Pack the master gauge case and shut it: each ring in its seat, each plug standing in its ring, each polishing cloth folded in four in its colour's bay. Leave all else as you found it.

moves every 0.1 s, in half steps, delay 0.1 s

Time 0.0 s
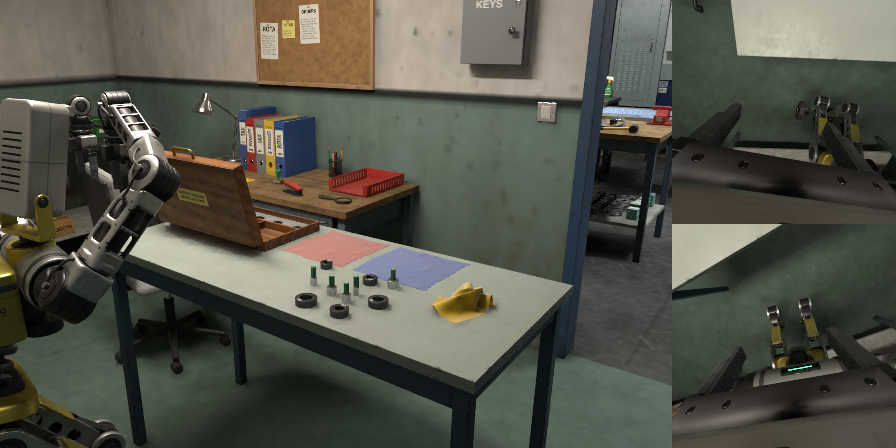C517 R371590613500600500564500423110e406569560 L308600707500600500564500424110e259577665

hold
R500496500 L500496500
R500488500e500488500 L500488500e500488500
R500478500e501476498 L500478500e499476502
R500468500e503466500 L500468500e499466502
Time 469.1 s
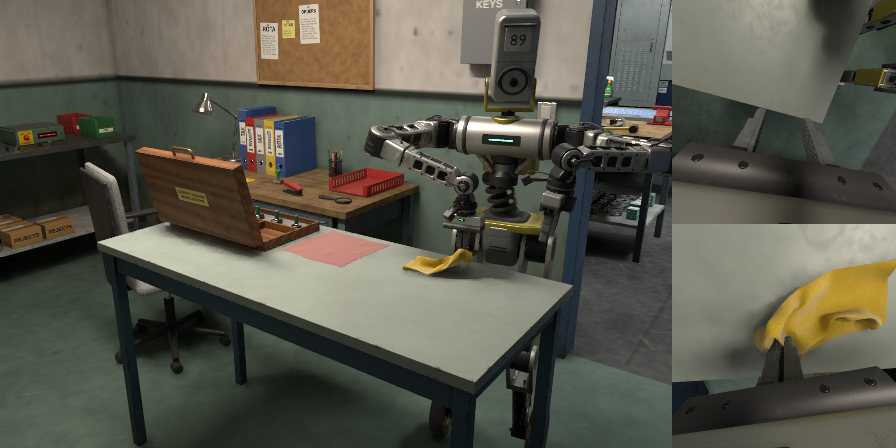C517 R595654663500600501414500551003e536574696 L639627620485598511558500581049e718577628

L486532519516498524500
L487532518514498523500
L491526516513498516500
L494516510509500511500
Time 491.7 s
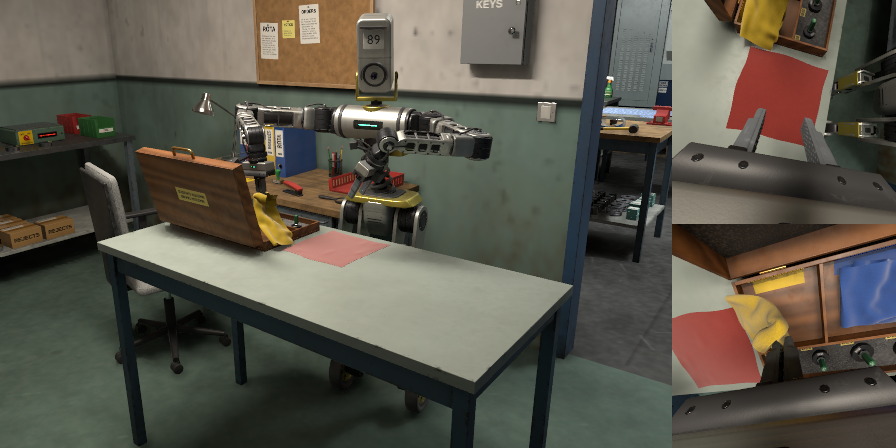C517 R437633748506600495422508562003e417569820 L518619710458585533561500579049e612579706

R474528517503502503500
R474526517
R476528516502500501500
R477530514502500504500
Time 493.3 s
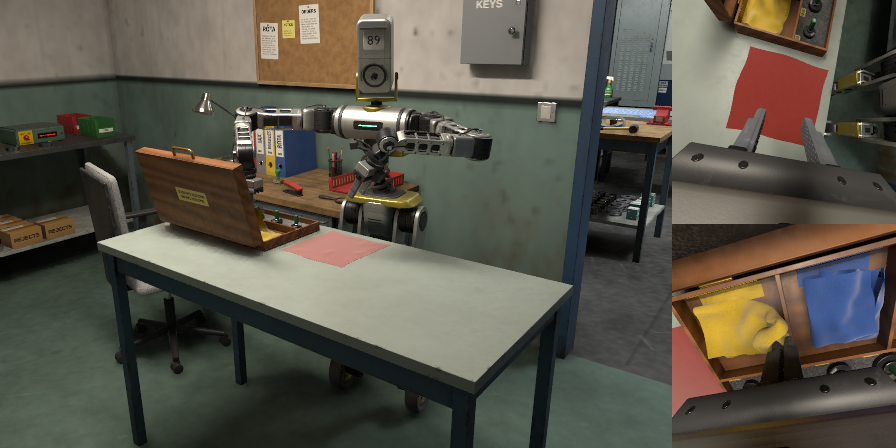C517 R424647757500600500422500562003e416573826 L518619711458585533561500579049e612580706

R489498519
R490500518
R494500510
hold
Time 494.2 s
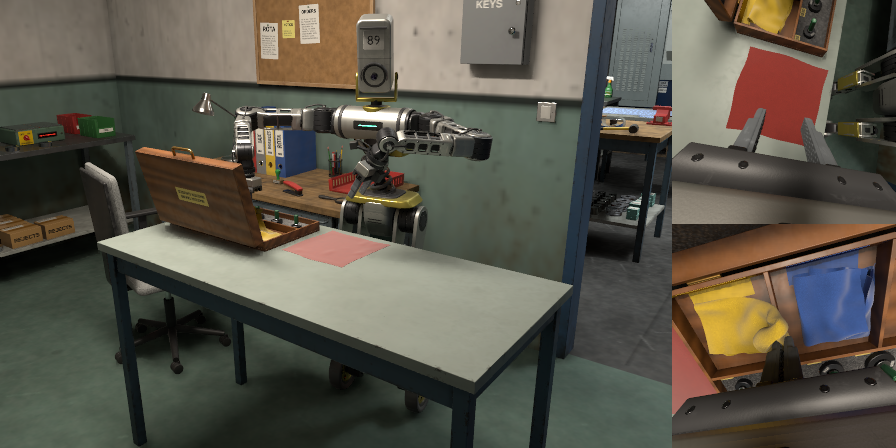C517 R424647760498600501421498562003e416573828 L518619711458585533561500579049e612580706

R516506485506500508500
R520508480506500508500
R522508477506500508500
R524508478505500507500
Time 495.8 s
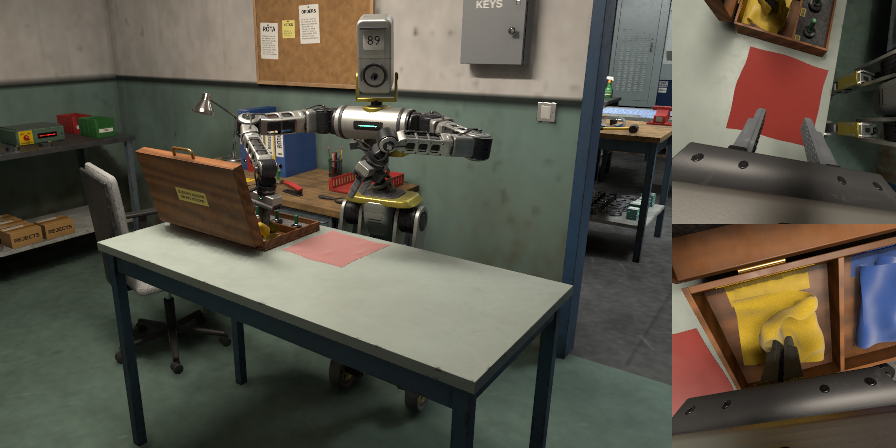C517 R439658745491599507422489562003e421577804 L518619711458585533561500579049e612580706

hold
hold
R497504500498500499500
R496510502497500495500
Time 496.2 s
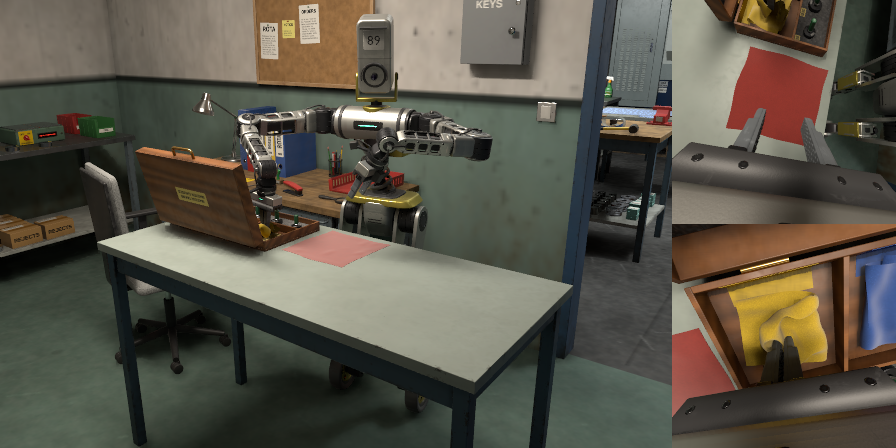C517 R439659744492600505422490562003e421577805 L518619711458585533561500579049e612580706

R493516505495500493500
R493518505494500492500
R493518505492500491500
R495520503492502491500
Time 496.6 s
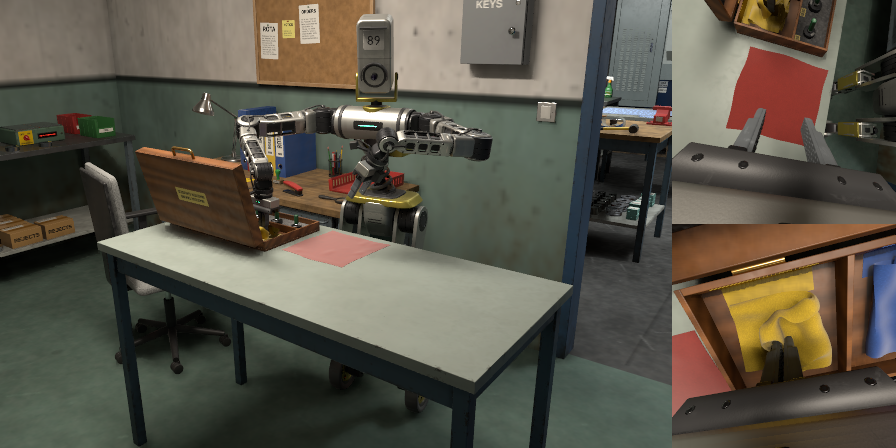C517 R438662745498600501422498562003e420579809 L518619711458585533561500579049e612580706

R496516502495500493500
R499512502497500495500
R499506502
hold
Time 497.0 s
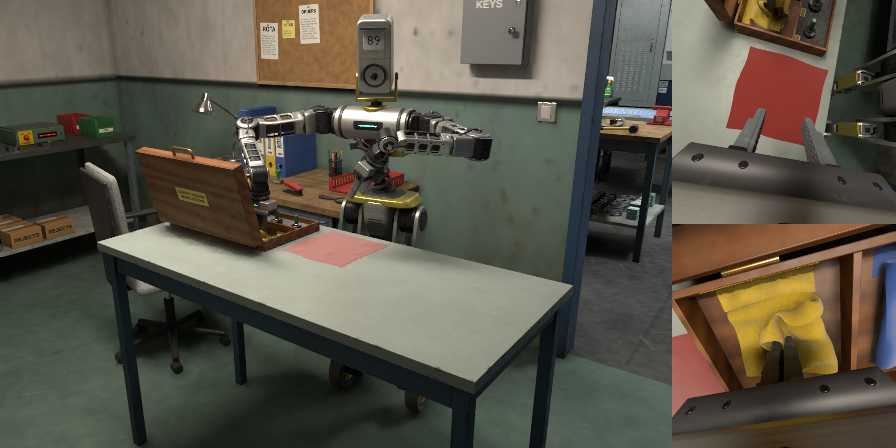C517 R437665746502600498422503562003e419581811 L518619711458585533561500579049e612580706

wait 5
R500504500
hold
hold
hold
R500504500
hold
hold
hold
hold
R500504500500500500508
R503504497
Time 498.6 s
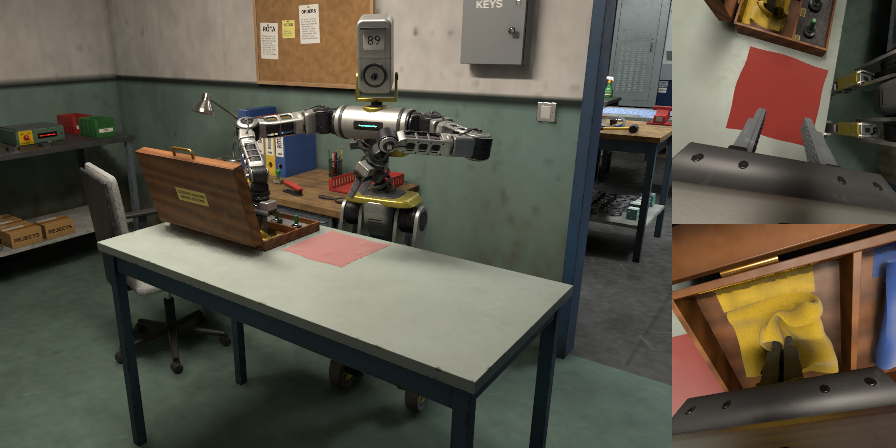C517 R437665746502600498422503562010e419581811 L518619711458585533561500579049e612580706

R504504495500500500508
R507504495
R507504495500500500508
R508502494
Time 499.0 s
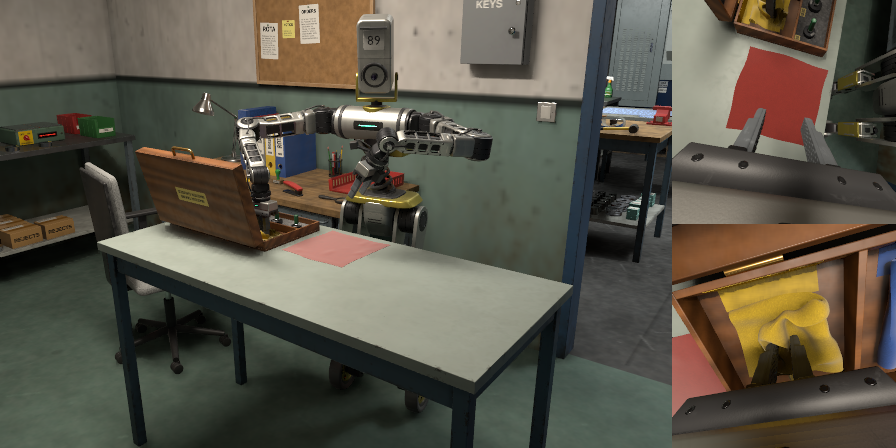C517 R439665745502600498422503562026e420581809 L518619711458585533561500579049e612580706

R507502495500500500507
R508504494
R508504494500500500507
R508502494
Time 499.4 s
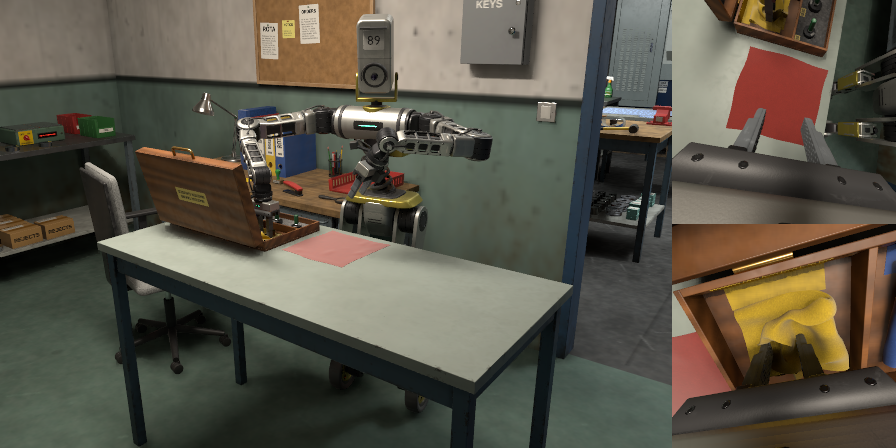C517 R440665743502600498422502562040e420581808 L518619711458585533561500579049e612580706

R507502495501500498508
R507504495
R507504495498500499507
R508502494
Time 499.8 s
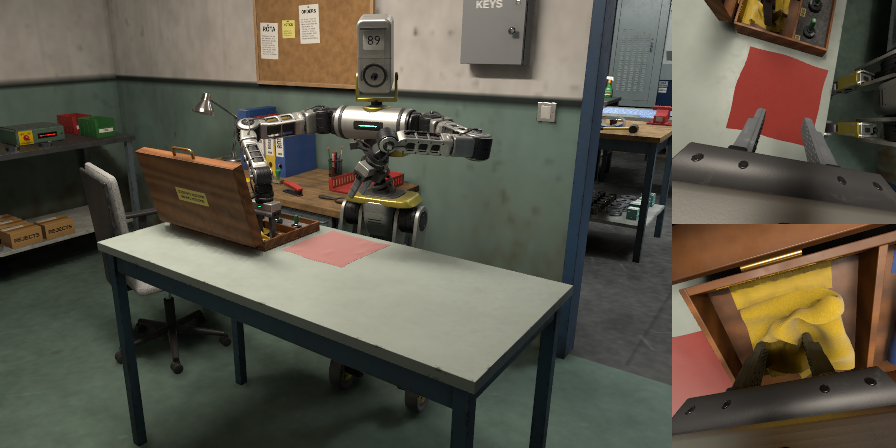C517 R441665742502600499422502562055e421582807 L518619711458585533561500579049e612580706

R508502494500500500507
R508504494
R508504494
hold
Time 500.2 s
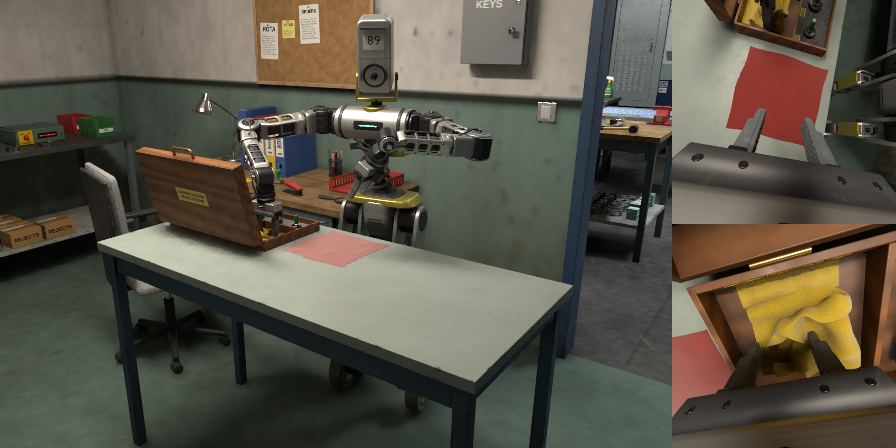C517 R443665741501600499422502562062e421582805 L518619711458585533561500579049e612580706

hold
hold
R500500500500500500500
R500494497
R501486496498498499500
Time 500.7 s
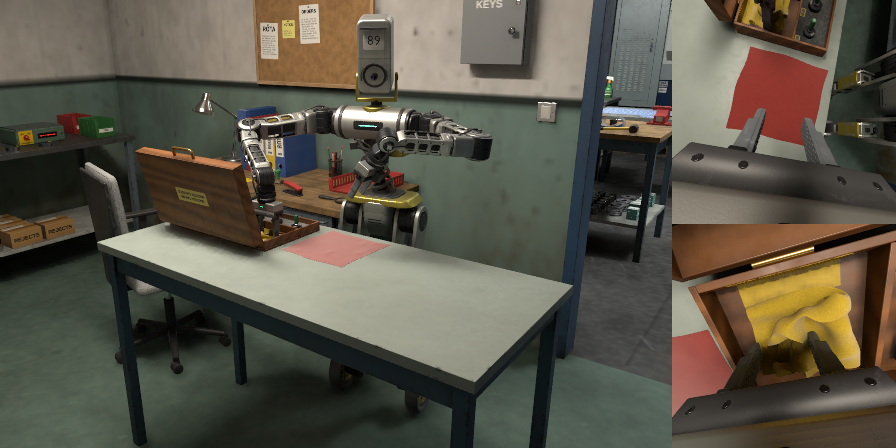C517 R443664741501600499422501562062e421582805 L518619711458585533561500579049e612580706

R501474496
R501466498
R501464498
R502464501502500501500
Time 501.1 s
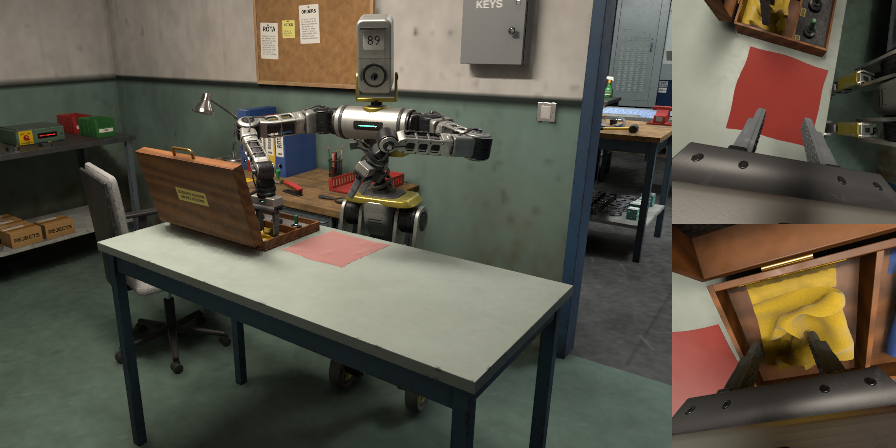C517 R443658740502600499421502562062e421579806 L518619711458585533561500579049e612580706

R502472501
R501484498
R500492500
hold
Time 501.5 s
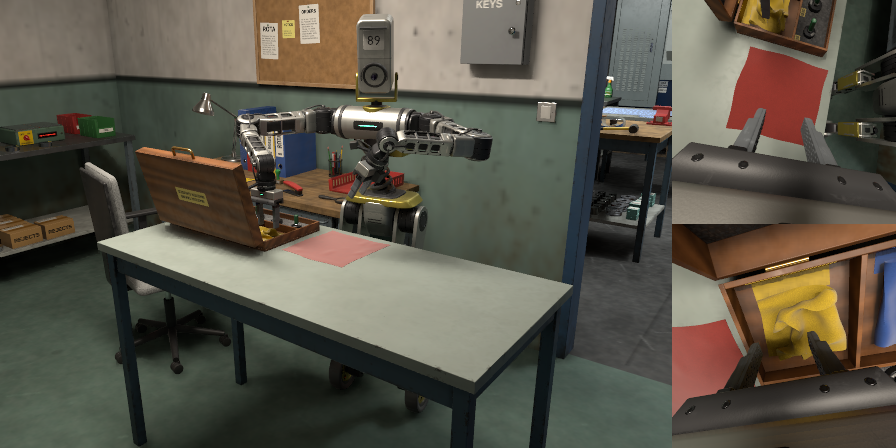C517 R443653741501600499421501562062e420577806 L518619711458585533561500579049e612580706

R500500500
hold
R501502498500500500488
R501508493497500503500
R500514487496500505467
R499522486495500506500
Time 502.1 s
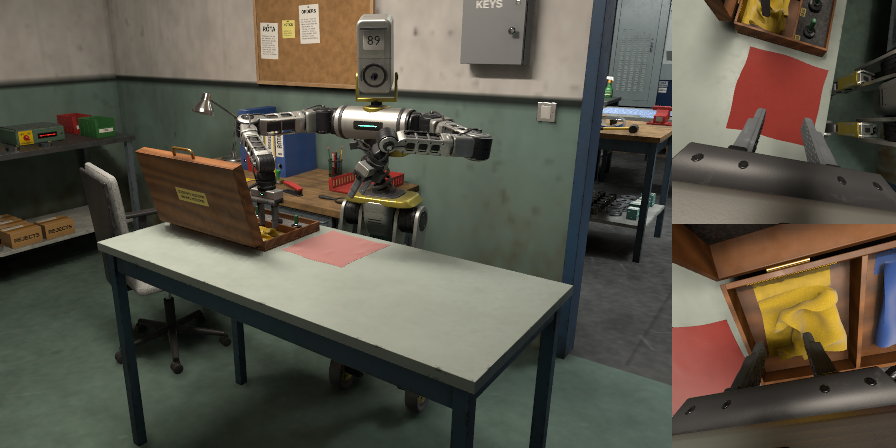C517 R443654740500600498421501562050e421578806 L518619711458585533561500579049e612580706

R499528486493502508500
R499532492
R498532496
R498526499499500502500e502504494
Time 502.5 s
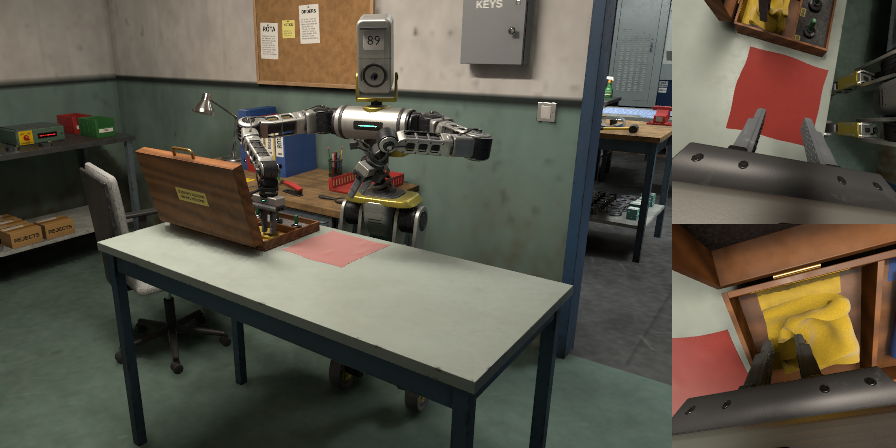C517 R443661737496600495422500562029e422581803 L518619711458585533561500579049e612580706

R500516500
R500506500
hold
hold
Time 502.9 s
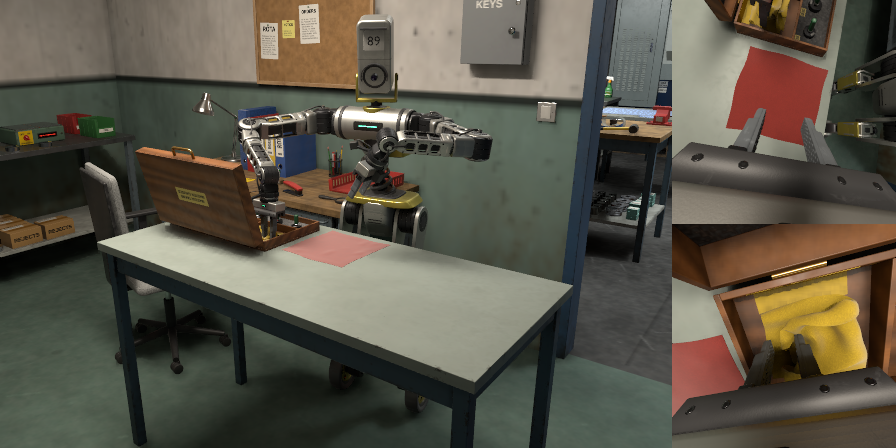C517 R443664737495600494422500562029e422581803 L518619711458585533561500579049e612580706

hold
R499500502500500500491
R497500503500500500482
R497502503
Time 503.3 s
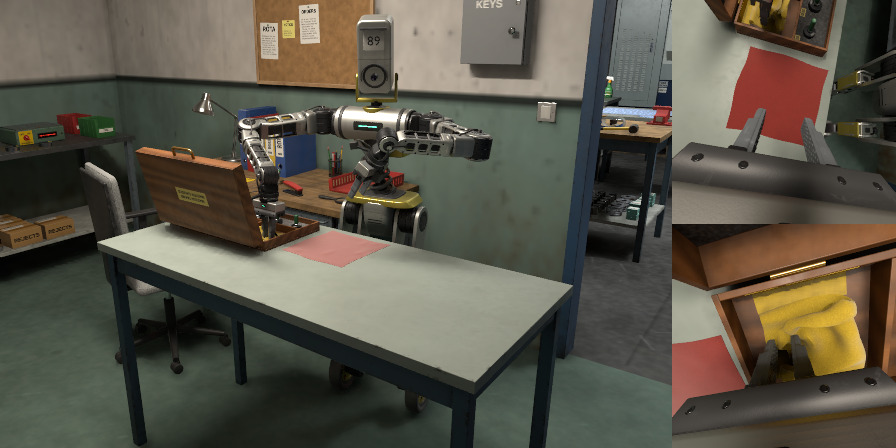C517 R443664737495600494422500562011e422581803 L518619711458585533561500579049e612580706

R495502503500500500495
R493500505
R493502505
R496504505
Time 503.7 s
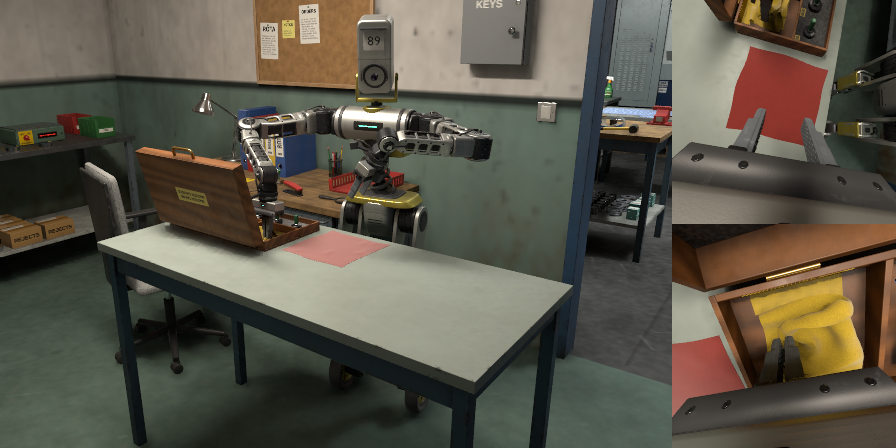C517 R442663738495600494422500562005e422581804 L518619711458585533561500579049e612580706

hold
hold
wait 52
R500500497502502501500
R499496492499504502500
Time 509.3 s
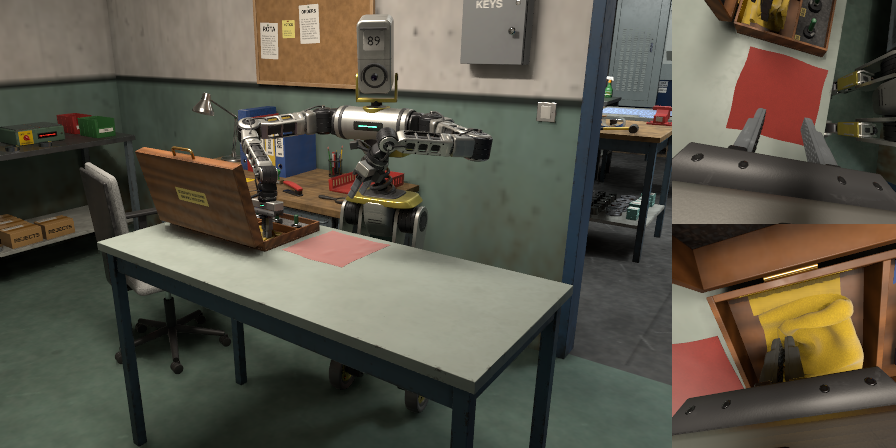C517 R442663738495600494422500563004e422581804 L518619711458585533561500579049e611580706

R499494486496508505500
R497494482493510508500
R496496480493512508500
R496500480492512506500
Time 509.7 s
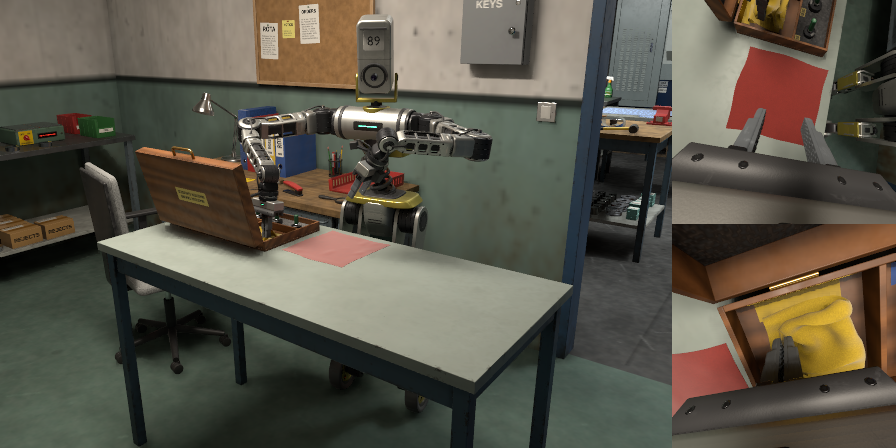C517 R441662734490599491427499568003e422581802 L518619711458585533561500579049e611580706

R496502480492512506500
R494500482493510508500
R495500485495508506500
R498500490496506505500
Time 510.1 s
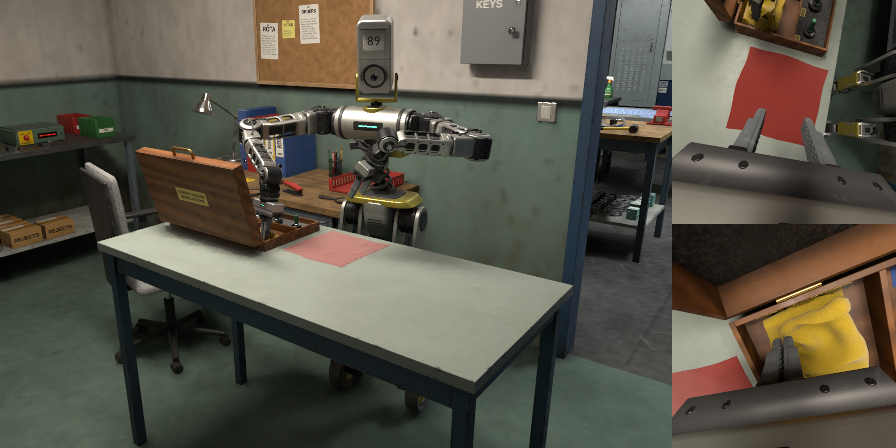C517 R440662731484598487432499574003e423581800 L518619711458585533561500579049e611580706

R500500494
R501500498
hold
hold
R505500504501496498500
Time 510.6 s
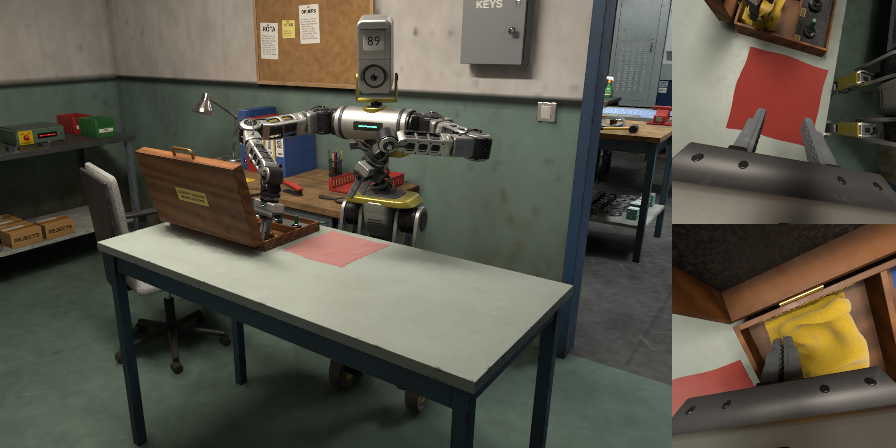C517 R440662730483598486433499575003e424581799 L518619711458585533561500579049e611580706

R509500508504492495500
R512500510507490492500
R515502510508488491500
R516502512509486489500
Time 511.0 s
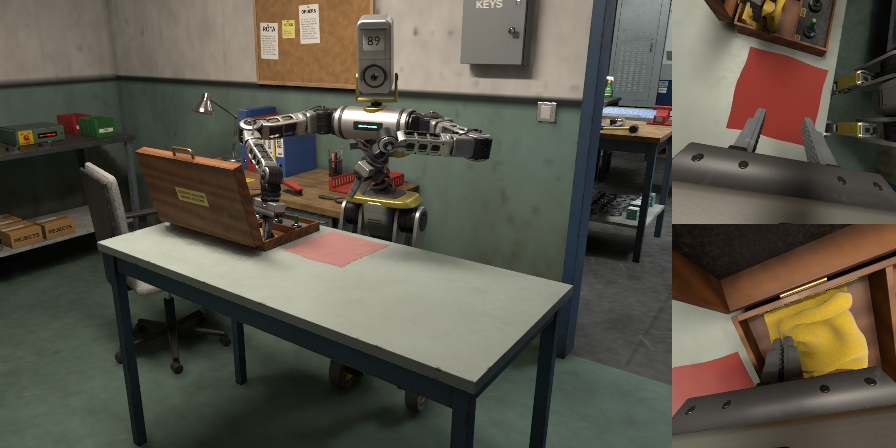C517 R443662732489599489428499569003e423581800 L518619711458585533561500579049e612580706

R517500514509484489500
R512500510507488492495
R509500505504492495500
R506500502
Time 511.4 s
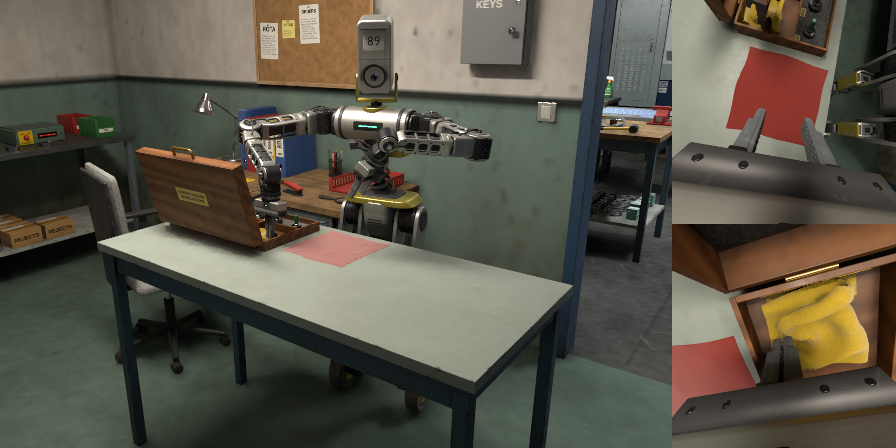C517 R445662734495600494422500562003e423582800 L518619711458585533561500579049e612580706

R502500501501500498500
hold
hold
hold
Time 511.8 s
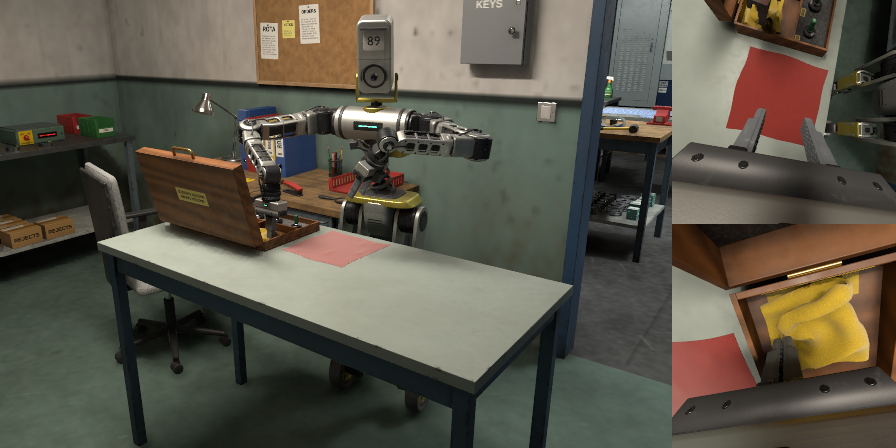C517 R446662734496600494422501562002e423582800 L518619711458585533561500579049e612580706

hold
R500500500500500500520
hold
hold
hold
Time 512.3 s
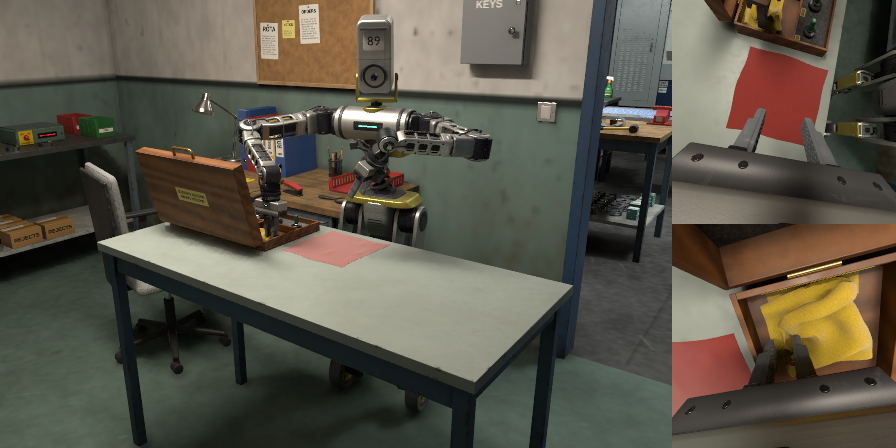C517 R446662734496600494422501562022e423582800 L518619711458585533561500579049e612580706

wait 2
R500494500503498500500
R500480500504492498500
R499472502505484497500e500480497
R502472504505478497500
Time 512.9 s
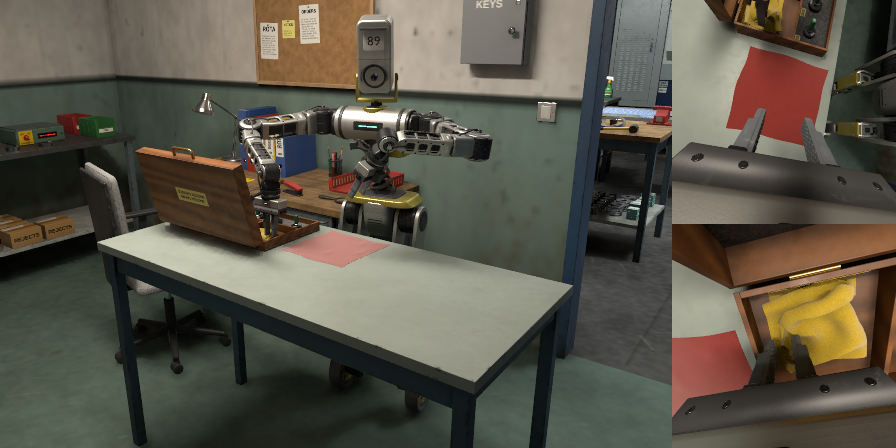C517 R446659734498600497418500557022e423579800 L518619711458585533561500579049e611580706

R502478504505470497500
R502486504504466498500
R500492503503464500500
R500494503503464500500
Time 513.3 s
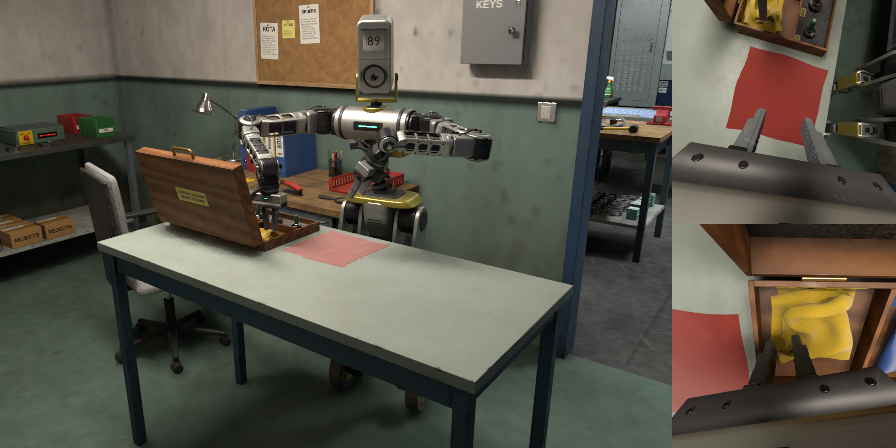C517 R446655735499600499406500535022e423578800 L518619711458585533561500579049e611580706

R499494502501464498500
R499494502500464500500
R500496503500464500500
R500496503500464500500
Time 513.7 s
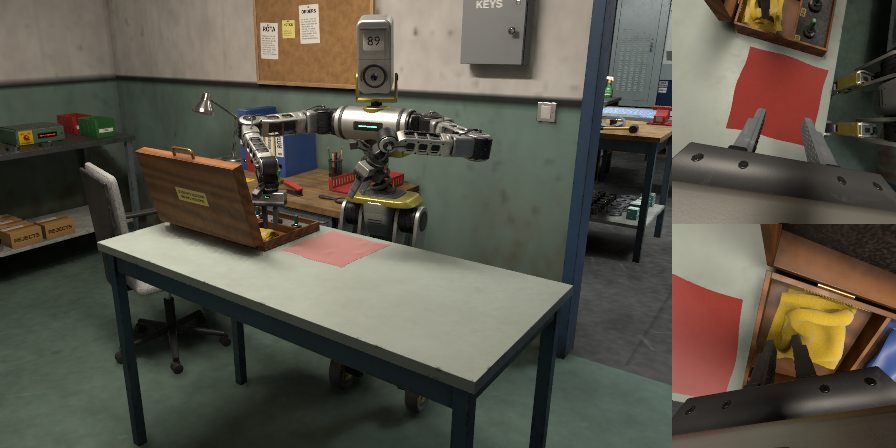C517 R446654736500600500400500508022e423578801 L518619711458585533561500579049e611580706

R500498503500464500500e500492500
R500498503502464501500
R500496503500464500500
R502498504500464500500
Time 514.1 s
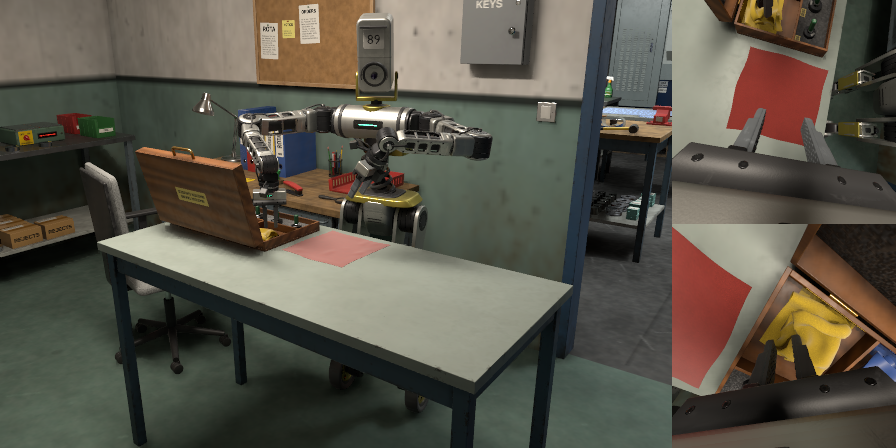C517 R446653736500600500402500480022e423577801 L518619711458585533561500579049e612579706

R502498504500464500500
R503498503500464500500
R502498501500464500500
R502498501500464500500
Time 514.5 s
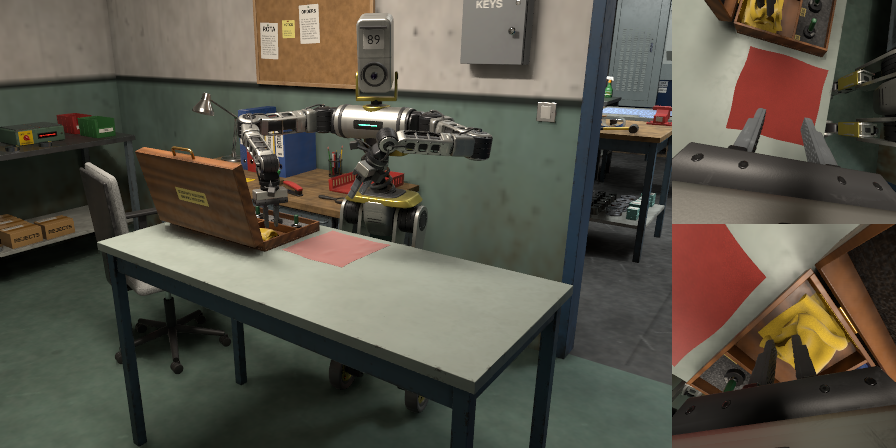C517 R446653737500600500411500454022e422577802 L518619711458585533561500579049e612579706

R502498501500464500500
R500496503500464500500
R500496503500466500500
R500496500500470500500e500490497
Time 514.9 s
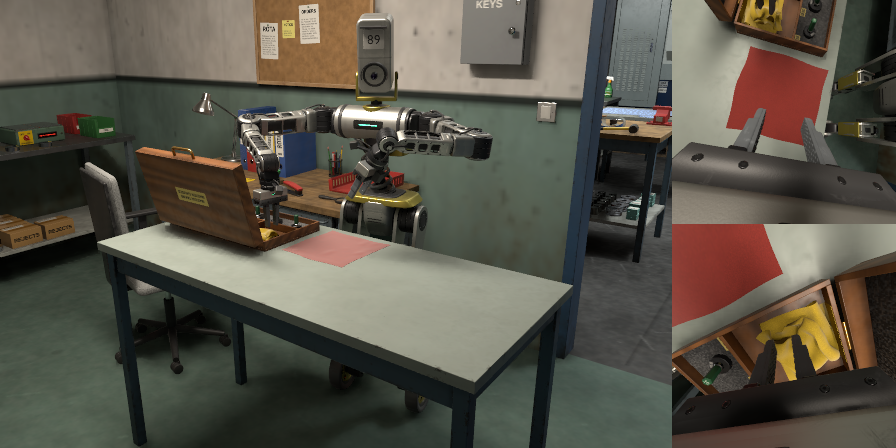C517 R446652737500600500427500432022e422577802 L518619711458585533561500579049e612579706

R500498500500476500500
R502498501502482501500
R500498503500488500500
hold
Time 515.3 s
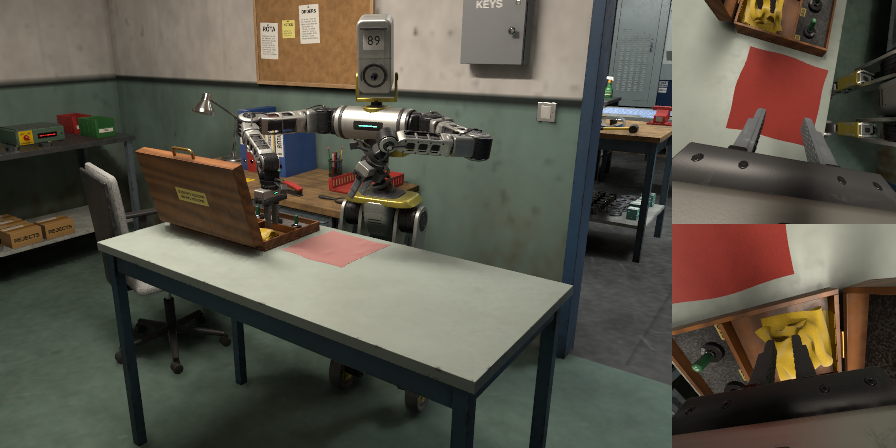C517 R446652738500600500438500422022e422575802 L518619711458585533561500579049e612580706

hold
hold
R497508500502500501515
R494514500502500501540
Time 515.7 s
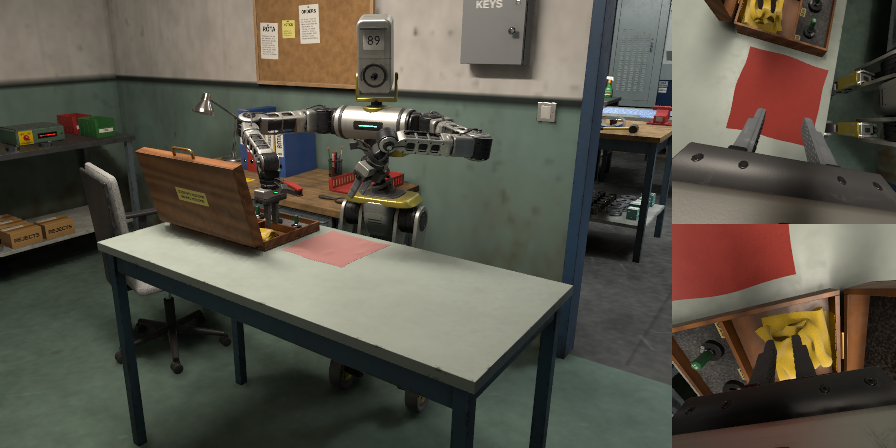C517 R446652738499600500438500421036e422576802 L518619711458585533561500579049e612580706

R493518499
R490518499500500500511
R493522499
R496524499
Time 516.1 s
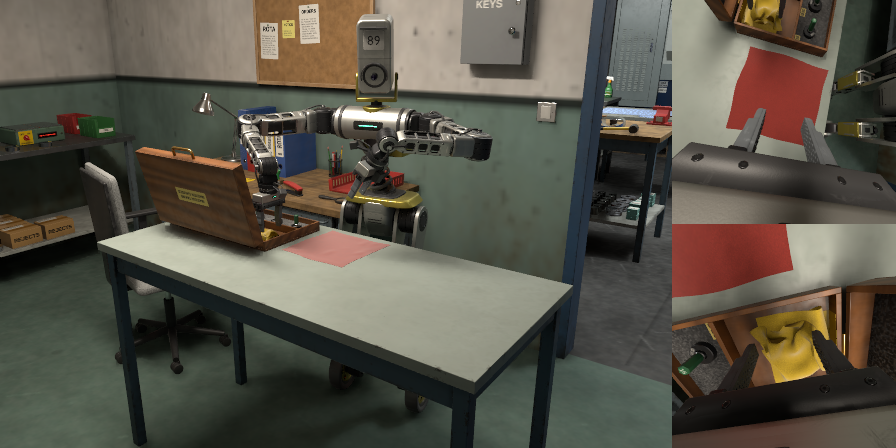C517 R444657738499600501438500421073e422578802 L518619711458585533561500579049e612580706

R497524500
R497524500
R498522499
R498518499
